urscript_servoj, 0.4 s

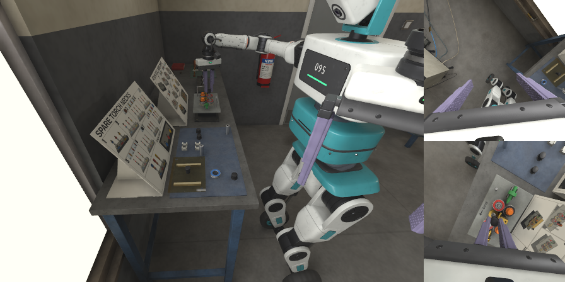R joints 75 81 -68 90 -92 97 -96, 413 -519 142, 0 0 -100, 97 26 0, 22. L joints 155 78 -119 116 -62 115 -89, 306 378 323, 0 0 -100, 76 -65 0, 128. Torso joints 375. Base. Camera 532 523 542, -11 -80 -59, -99 13 1
servoj([1.3101, 1.4171, -1.1930, 1.5777, -1.6054, 1.6913, -1.6809]) # right
rq_move(211) # right
servoj([2.7001, 1.3614, -2.0732, 2.0313, -1.0887, 2.0111, -1.5596]) # left
rq_move(0) # left
set_torso([0.375])
set_base([0.000, 0.000, 0.0000])

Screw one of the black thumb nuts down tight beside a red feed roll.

servoj([1.3015, 1.4301, -1.1829, 1.5678, -1.6100, 1.6866, -2.0006]) # right
rq_move(220) # right
set_base([0.000, 0.000, 0.0004])
